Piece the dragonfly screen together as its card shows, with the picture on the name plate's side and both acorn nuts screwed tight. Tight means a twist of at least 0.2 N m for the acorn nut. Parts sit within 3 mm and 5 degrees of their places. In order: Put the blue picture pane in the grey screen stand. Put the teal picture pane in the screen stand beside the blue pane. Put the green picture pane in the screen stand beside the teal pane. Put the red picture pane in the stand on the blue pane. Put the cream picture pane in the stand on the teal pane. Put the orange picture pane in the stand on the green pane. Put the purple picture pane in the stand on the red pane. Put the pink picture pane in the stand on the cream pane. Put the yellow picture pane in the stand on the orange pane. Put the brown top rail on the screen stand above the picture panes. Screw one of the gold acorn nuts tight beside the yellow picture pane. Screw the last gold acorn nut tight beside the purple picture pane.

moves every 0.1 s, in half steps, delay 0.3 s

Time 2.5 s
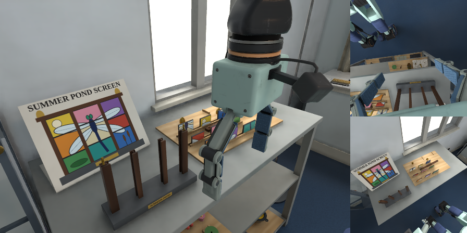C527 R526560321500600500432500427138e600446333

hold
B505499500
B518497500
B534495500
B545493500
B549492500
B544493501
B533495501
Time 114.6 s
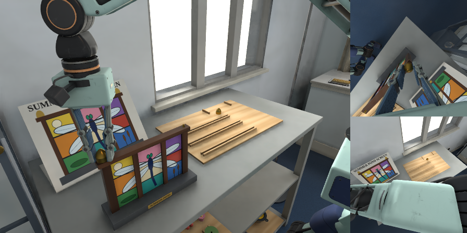C527 R457570350500600499400500502025e542475354

R501498498500618500500
R501498498500610500500
R501498498500568500500
R501498498501526498500
hold
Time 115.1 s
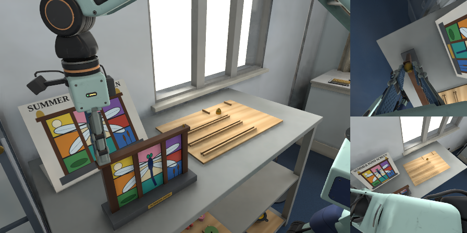C527 R458570350500600499458500591025e542475347

hold
R501498498500450500514
R501498498500400500510
R500500500499380502500
R500502503498382499500
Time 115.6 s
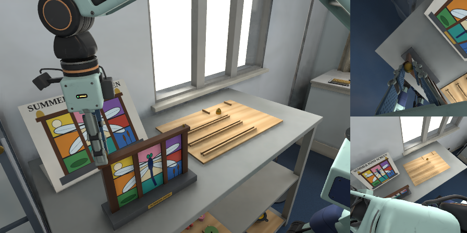C527 R458570350500600500474500596025e541475345

R500500503498382499500
R500500500500382500500
R500500500500380500500
R500500500498382499500
R500502500498384499500
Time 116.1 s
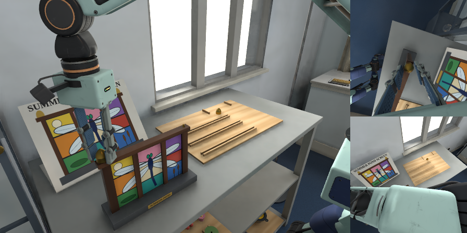C527 R458570350500600500402500520035e541475351

R500500500498382499500
R500500500500380500500e497508533
R500500500500380500500
R500500500498382499500
R500500500498380499500
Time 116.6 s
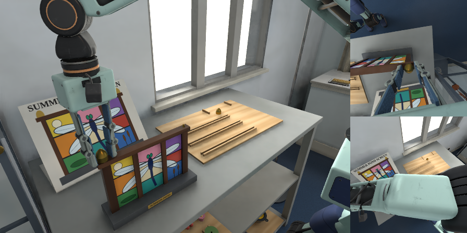C527 R458570350500600500440500420035e541476358

R500500500498382499500
R500502500500384500500
R500502500500380500500
R500500500500380500500
R500500500498380499500
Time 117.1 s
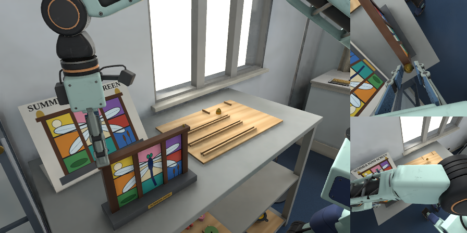C527 R458570350500600500546500411035e541478366

R500500500498380499500
R500500500500380500500e498518529
R500500500500380500500
R500502500498382499500
R498500499498388499500
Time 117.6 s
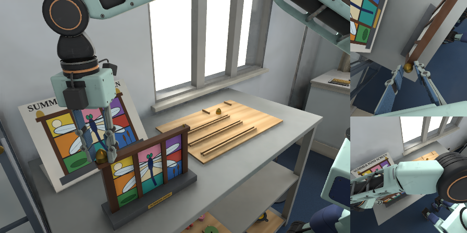C527 R458570350500600500600500503035e540482372

R500500500500418500500
R500500500499452502485
R501500498500492500500
R500500500500526500500
R500500500500568500500
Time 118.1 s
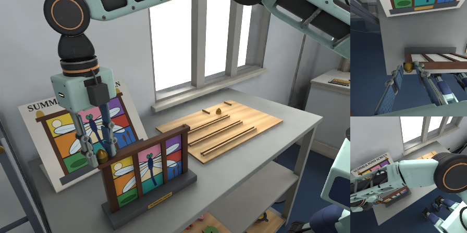C527 R458570350500600500557500582035e540486378

R500500500500602500500
R500500500502616501494e502484481
R502500501503620500500
R502500501501618498500
R502500501500620500500
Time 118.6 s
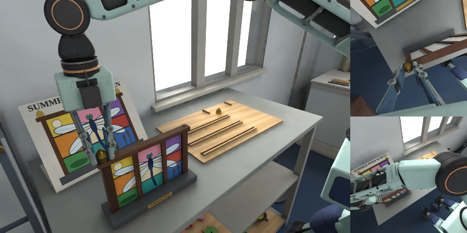C527 R458570350500600500591500540025e540484376

R502500501500620500500
R503500500501618498500
R504500501501620498500
R504500501501620498500
R504500501501618498500e502492478
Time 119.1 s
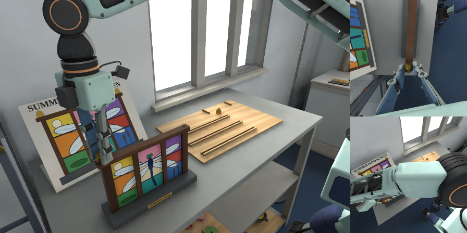C527 R457570350500600500576500436025e541480370

R506500499501618498500
R504500498501618498500
R504500498501618498500
R504500498501620498500
R504500498501618498500
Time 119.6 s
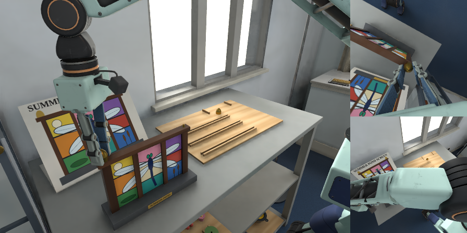C527 R457570350500600500475499403025e541477363

R504500498501618498500
R502500497501618498500
R502498497500620500500e501494476
R502498497502618501500
R501498496502618501500
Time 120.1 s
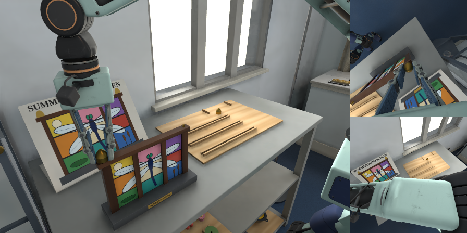C527 R457570350500600499402500480025e541475355

R501498496500618500500
R500498497500618500500
R500498497502608501500
R500498497502568501500
R500498497500526500500
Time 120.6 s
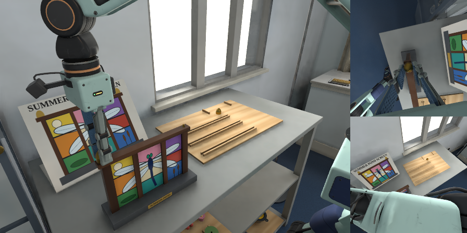C527 R458571350500600499440500580025e541475348

hold
hold
R498498499500448500515
R498498499500398500510e500500530
R500500500500380500500
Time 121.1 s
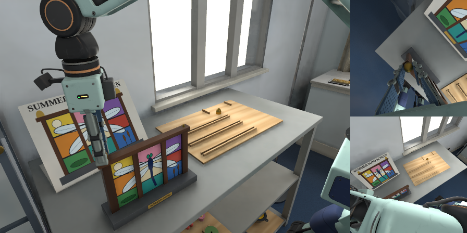C527 R458571350500600500478500598025e541475344

R500502503498382499500
R501500498498382499500
R500500500500380500500
R500500500500380500500
R500502500498384499500
